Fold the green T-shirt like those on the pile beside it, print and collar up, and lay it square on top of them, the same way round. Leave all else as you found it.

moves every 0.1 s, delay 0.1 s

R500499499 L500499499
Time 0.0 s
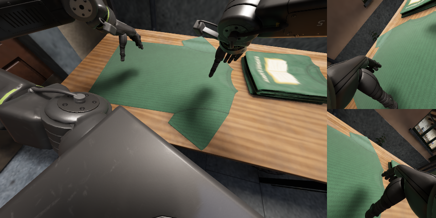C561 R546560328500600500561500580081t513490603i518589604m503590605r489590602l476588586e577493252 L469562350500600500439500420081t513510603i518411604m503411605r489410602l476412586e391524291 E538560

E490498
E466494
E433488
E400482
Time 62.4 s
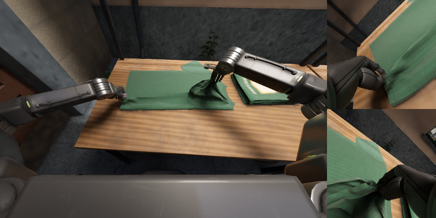C556 R567600366499600495531505595000t513544600i518550606m504547606r490541602l476543592e610551287 L442618346500600498502498400000t514456600i520450606m503456604r490460602l477458592e384559276 E500556

R500478468500488500500 L501493483
R500479467499489500500 L501494483502500499500
R500481467499490500500 L501496483
R499483466499490500500 L500496483502500500500
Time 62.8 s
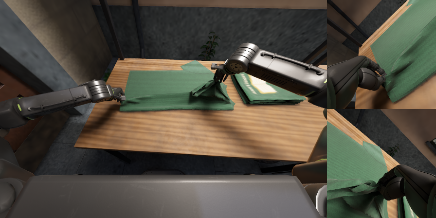C556 R567593357499600495520505598000t513544600i519549606m504547606r490541602l476543592e616547280 L442615341500600500503500400000t514456600i520450606m503456604r490460602l477458592e382557273 E500556

R499485466500491500500 L500497484
R499486466500491501500 L500497484502500500500
R500488467500492501500 L500498485502500500500
R500490468499492500500 L500498485
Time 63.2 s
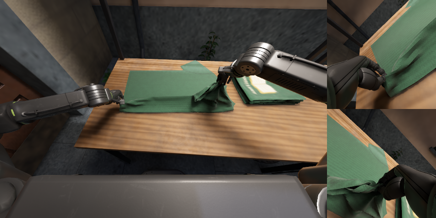C556 R567588347500600495510505599000t513544600i519549606m504547606r490541602l476543592e621546273 L442614337500600502502502400000t514456600i520450606m503456604r490460602l477458592e380557271 E500556

R500492471499493500500 L500498487
R499493473499493500500 L500499488501500500500
R499495476499494500500 L500499489502500500500
R500497479500495500500 L500499491
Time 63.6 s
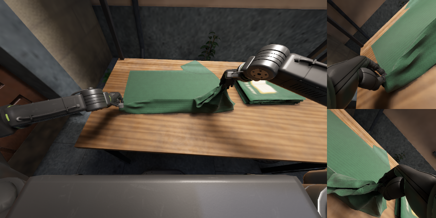C556 R567585338500600495502505600000t513544600i519549606m504547606r490541602l476543592e624545266 L442614333500600504502504400000t514456600i520450606m503456604r490460602l477458592e379557268 E500556

R500498485 L500499493
R500499491
hold
L500500499
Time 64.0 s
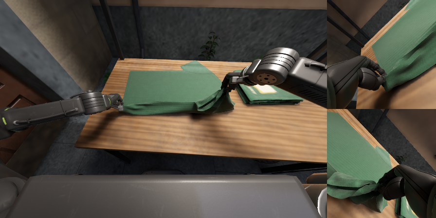C556 R567585333500600495498505600000t513544600i519549606m504547606r490541602l476543592e625545262 L442613331500600505502505400000t514456600i520450606m503456604r490460602l477458592e378557267 E500556

hold
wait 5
R500499502500503500500 L500500500
R500499505500506500500 L500500501
R499500509500510500500 L500500503499500500500
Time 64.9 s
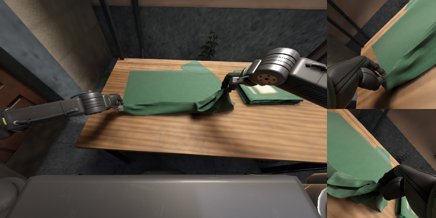C556 R567585333500600495498505600000t513544600i519549606m504547606r490541602l476543592e625545262 L442614331500600505502505400000t514456600i520450606m503456604r490460602l477458592e378557267 E500556

R499501511500512500500 L500500504
R499502513500515500500e492496518 L500500504
R500502514500516500500e491492519 L500500505499500500500
R499502516500518500500e490491522 L500500505498500500500
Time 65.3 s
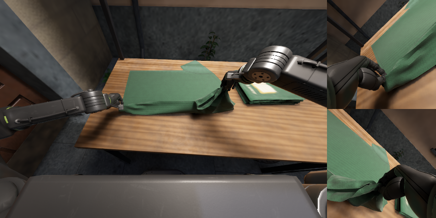C556 R567585336499600494510506599000t513544600i519549606m504547606r490541602l476543592e624545267 L442614332500600504502504400000t514456600i520450606m503456604r490460602l477458592e379557267 E500556

R499503517500519500500e487484524 L499501506
R499504519500520500500e486481525 L499501506498501500500
R500505521500521500500e483475526 L499502507
R500506522501522499500e481475527 L500502507498500500500
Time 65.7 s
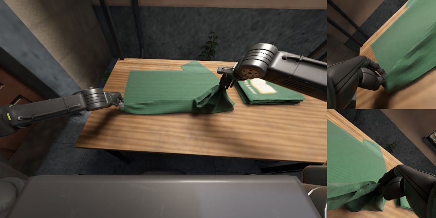C556 R566587342498600494529506596000t513544600i519549606m504547606r490541602l476543592e620541273 L442614334500600502502502400000t514456600i520450606m503456604r490460602l477458592e379557269 E500556

R500507523501522499500e478475528 L500503507498500500500
R500508524501520499500e476477528 L500503508498500500500
R500510526501518499500e475479527 L499503508498500500500
R500513528501516499500e473484528 L499504508498500500500
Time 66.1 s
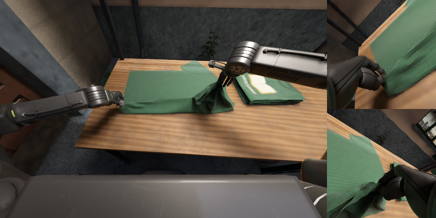C556 R566589349497600495550506587000t513544600i519549606m504547606r490541602l476543592e614534281 L442616336500600500502500400000t514456600i520450606m503456604r490460602l477458592e380557271 E500556

R500515529501516500500e471487528 L499504509
R500518530501516500500e469490529 L500505509498500500500
R500520529500516500500e468493528 L500506509498500500500
R500521528501515499500e469499527 L500506509498500500500
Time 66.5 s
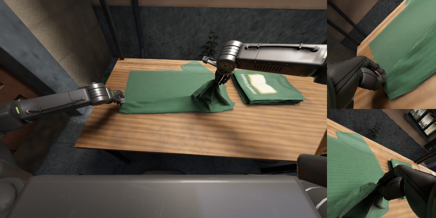C556 R566594358496600495564506577000t513544600i519549606m504547606r490541602l476543592e606529290 L442617339500600498502498400000t514456600i520450606m503456604r490460602l477458592e382558273 E500556

R500522525501514499500 L500506508498500500500
R500523523501510500500 L500506507498500500500
R500524520 L500506506498500500500
R500524518 L500506505
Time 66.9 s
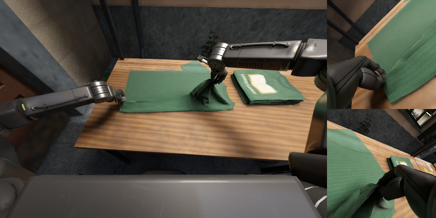C556 R566601366496600496575506566000t513544600i519549606m504547606r490541602l476543592e597530297 L442619342500600495502495400000t514456600i520450606m503456604r490460602l477458592e383558275 E500556

R500524516501499500500 L500506505498500500500
R500524515 L500506504
R500524513500498500500t504523485 L500506504498500500500
R500523512500498500500 L500505504
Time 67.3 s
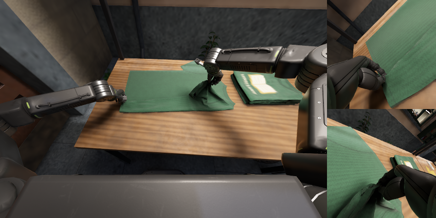C556 R566608372496600496575506565000t513544600i519549606m504547606r490541602l476543592e593535301 L442621344500600493502493400000t514456600i520450606m503456604r490460602l477458592e384559276 E500556

R500523510501497500500 L500505503498500500500
R500522509l500499500 L500505503
R500520507501498500500 L501504502
R500519506 L501504501499500500500
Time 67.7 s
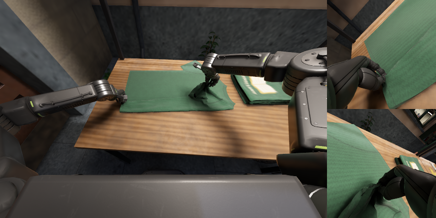C556 R566616376496600496574506567000t513544600i519549606m504548606r490541602l476543592e590540303 L442623345500600491502491400000t514456600i520450606m503456604r490460602l477458592e385560277 E500556

R500516505500499500500 L500503501
R500511503 L500502500
hold
hold
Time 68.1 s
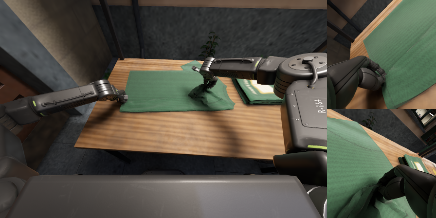C556 R566621378496600496573506568000t513544600i519549606m504548606r490541602l476542592e588544305 L442624345500599490502490401000t514456600i520450606m503456604r490460602l477458592e386560278 E500556

hold
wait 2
R502500497501498499500
R503501496501496499500 L500500498501500500500
R504502494501494499500 L500500497502500500500
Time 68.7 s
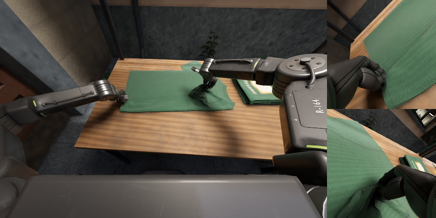C556 R566622378496600496573506569000t513544600i519549606m504548606r490541602l476542592e588544305 L442624346500599490502490401000t514456600i520450606m503456604r490460602l477458592e386560278 E500556

R504503492501493499500 L500500496503500500500
R505503492501493499500 L500500497504499500500
R505502493501494499500t504522485 L500500497
Rt503514492i498483493m500492496r500502500l500503500 L500500499503500501500t502486492i497519492m501505497r500497500l499497500
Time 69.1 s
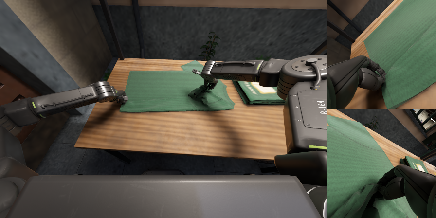C556 R567623376498600497568504573000t513544600i519549606m504548606r490541602l476542592e591544303 L442624345500600492502492400000t514456600i520450606m503456604r490460602l477458592e385561277 E500556

R503500498501497499500t501499501i499492497m499497498r500505500l500505500 L500500500503500501500t500501500i497510496m501500499r500494500l499494500
R502499499502498499500t499482504i499504499m499506499r500512501l500515500 L500499501503500500500t498518505i497497499m501491501r500489500l500489500
R502499500t499485505i499499499m500501499r500506500l499506500 L500499502503500500500t498515505i495501499m501496501r500493500l500495500
R502498500502499499500t500479504i499504499m500507499r500508500l501507500 L500498502503500500500t499522505i497497499m501491501r500493499l500494500
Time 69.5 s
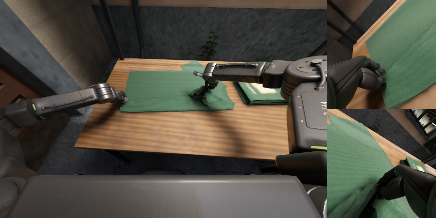C556 R568623376499600498565502576000t513541601i519550606m503549606r490546602l476548592e592544302 L442625345500600496502496400000t513458600i520449606m503453605r490455602l476453592e385561276 E500556

R502498501502499499500t500491502i500502500m500502500r500503499 L500499503504500500500t500509501i499499500m500498500r500497500l500497500
R502498501502499498500t500492500i500507500m500507500r500508500l501507500 L500498503504500500500t500508500i500493500m500493500r500492500l501493500
R501498501502499498500t500500499i500502500m500501500r500503500l500503500 L500498504504500500500t500499499i500499500m500500499r500497500l501497500
R501498501502499498500t500495499i500507500m500506500r500507500l500507500 L500498503504500500500t500504500i500494500m500495500r500493500l500493500
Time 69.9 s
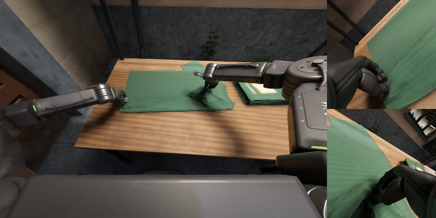C556 R569623376500600500564500577018t513523605i518553605m503554605r490554602l477555592e593543302 L441624346500600499502499400017t513476605i517447605m504447605r490448602l476447592e385561276 E500556

R501498501502499498500t500499500i500502500m500502500r500502500l500502500 L500498503504500500500t500501500i500498500m500499500r500498500l500497500
R502498500502499499500t500493500i500507500m500507500r500507500l500507500 L500499503504500500500t500507500i500493500m500493500r500493500l500492500
R502498500502499499500t500494500i500506500m500506500r500506500l500506499 L500498502t500508500i500493500m500492500r500493500l500492500
R501495500502498499500 L500496502t500507500
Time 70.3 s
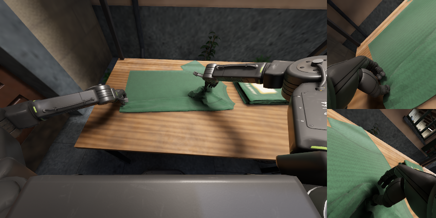C556 R569622377502600502563497578026t512520604i518559605m503559605r490559602l477560592e592543302 L441624348500600503502503400024t512479605i517442605m504443605r490442602l477441592e385562276 E500556

R501491500501497499500t500497500m500503500 L500492501
R500486500501496499500 L500488503m500499500
R501483501501495499500 L500485504e501492504
R501481502502494499500 L500484508
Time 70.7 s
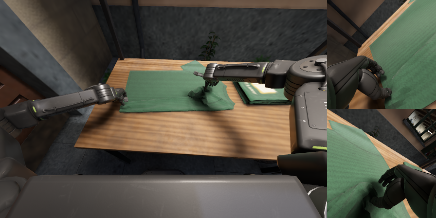C556 R569620377503600504561495579037t512515604i518564605m503564605r490565602l477566591e593542301 L441622349500600505502505400037t512485605i517436605m504436605r490436602l477434592e385562276 E500556

R501480503502494499500 L499484511
R502479505502494499500 L499485514
R502479509502494498500 L499485518499500500500
R502480515503494498500 L500487523
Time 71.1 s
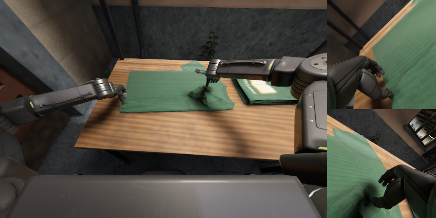C556 R569615379504600506556493583037t512515604i518564605m503564605r490565602l477566591e595540300 L441618352500600504502504400037t512486605i517436605m504436605r490436602l477434592e385559277 E500556

R502481523504495498500 L500488528498500500500
R503482530504496498500 L500490533497500500500
R503484534504496498500 L500491535
R503486534503496498500 L500493534498500500500
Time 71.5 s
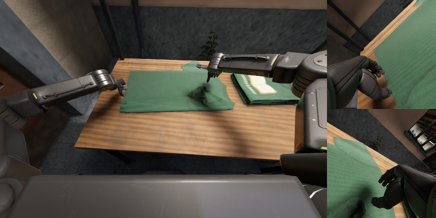C556 R570609385505599509551490585037t512515604i518564605m503564605r490565602l477566591e594539301 L441615360500600502502502400037t512486605i517436605m504436605r490436602l477434592e388558282 E500556

R503489530503497498500 L500495530
R502492520 L500496520499500500500e513497514
L500497511e509497510
hold
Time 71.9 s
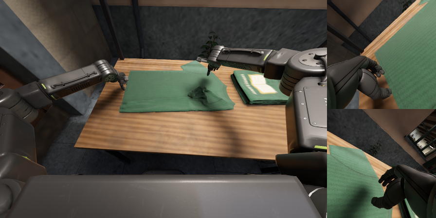C556 R571605395507599512548487587037t512515604i518564605m503564605r490565602l477566591e589540304 L441613370500600500502500400037t512486605i517436605m504436605r490436602l477434592e393558288 E500556

R500499500
hold
hold
hold
R500499499 B505499502
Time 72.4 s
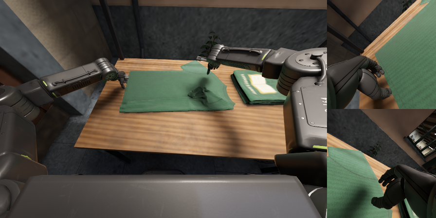C556 R571605396507599512547486587037t512515604i518564605m503564605r490565602l477566591e588540304 L441612371500600499502499400037t512486605i517436605m504436605r490436602l477434592e394557289 E500556

B514496506
B525494510
B534491513
B542490516
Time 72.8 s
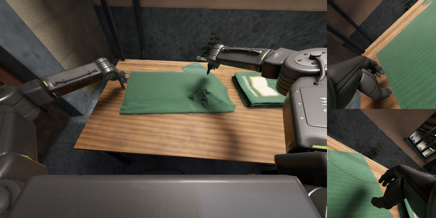C556 R571604397507599513547485587037t512515604i518564605m503564605r490565602l477566591e588541306 L441612372500600500502500400037t512486605i517436605m504436605r490436602l477434592e394557291 E500556

B548488518
B551488520
B552487520
B551488520
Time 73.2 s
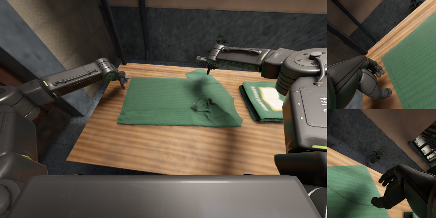C556 R571605396507599512547486587037t512515604i518564605m503564605r490565602l477566591e588540304 L441613371500600499502499400037t512486605i517436605m504436605r490436602l477434592e394557289 E500556

B547488519
B541490517
B534491513
B525494509
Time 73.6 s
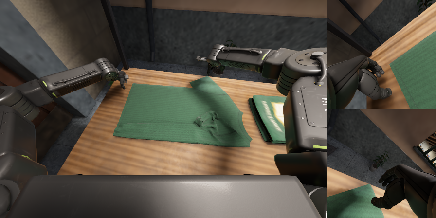C556 R571605395507599512547486587037t512515604i518564605m503564605r490565602l477566591e588540303 L441613370500600499502499400037t512486605i517436605m504436605r490436602l477434592e394557287 E500556

B515496506
hold
hold
hold
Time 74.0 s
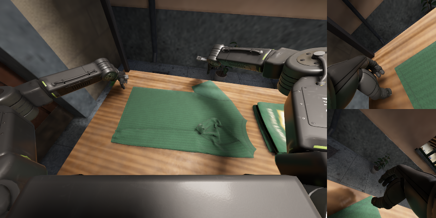C556 R571605395507599512547486587037t512515604i518564605m503564605r490565602l477566591e588540303 L441613370500600499502499400037t512486605i517436605m504436605r490436602l477434592e393557287 E500556

hold
hold
hold
hold
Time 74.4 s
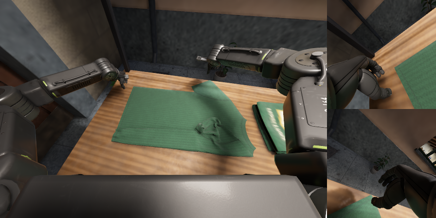C556 R571605396507599512547486587037t512515604i518564605m503564605r490565602l477566591e588540304 L441612371500600500502500400037t512486605i517436605m504436605r490436602l477434592e394557289 E500556

hold
hold
hold
hold
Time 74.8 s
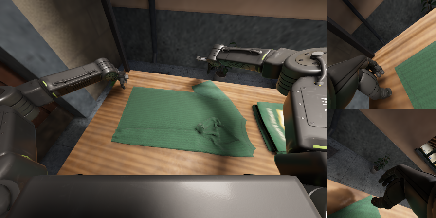C556 R571605396507599513547486587037t512515604i518564605m503564605r490565602l477566591e588540304 L441612371500600500502500400037t512486605i517436605m504436605r490436602l477434592e394557289 E500556

R502503498500501500500t500504500i500496500m500496500r500496500l500496500 L502502500500501500500t500496500i500504500m500504500r500504500l500504500
R503507497499503501500t501509499m500498500 L505504501t501491498i500504499m500502499
R506512495499505501500t500502500i500499500r500498500 L508507502501502500500t500497500i500502500m500502500r500502500l500501500
R507515495498507502500t500506500i500497500m500498500r500499500 L510509504501503500500t500494499i500503500m500502500r500501500l500501500
R508518494498508502500t501514497i500492499m500495499 L511511505501504500500t501487497i500507499m500504499
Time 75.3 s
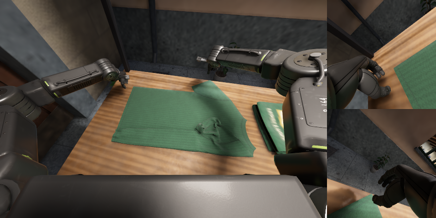C556 R572607396507599512550486586029t513520604i518561605m503562605r490561602l477562591e588541304 L442614371500600500501500400028t513480604i517440605m504438605r490439602l477437592e395557289 E500556

R509519494497508502500t500503500i500498500m500499500 L512512505501504500500t500499500i500501500m500501500
R509521493497509502500t500495500i500501500 L513513505502505500500t500505501i500498500
R510522493497509502500t499490502 L514513505502505500500m500499501
R510522493498509502500 L513513506502505500500
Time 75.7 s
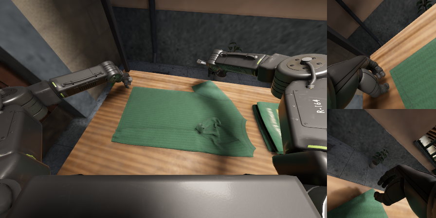C556 R574613394506600508557490582021t513525604i518558605m503560605r490561602l477562591e587544305 L445617373500600501497501400023t513476604i517442605m504440605r490439602l477437592e397559291 E500556

R510522493497509502500i500501500 L514513506502504500500
R510521493498509502500 L513513505502504500500
R509520494498508502500 L512512505502504500500
R507517494498507502500 L510510504501504500500
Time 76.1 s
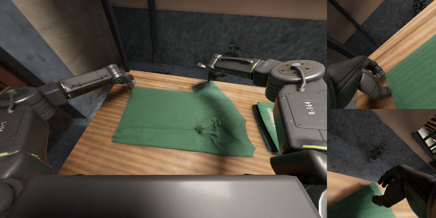C556 R577620392504600505565494576030t512518605i518560605m503561605r490561602l477562591e586549305 L449622376500600502492502400029t513481604i517440605m504440605r490439602l477437592e400562293 E500556

R506514495498506501500 L509508503
L506505501
R502504497
R501501498
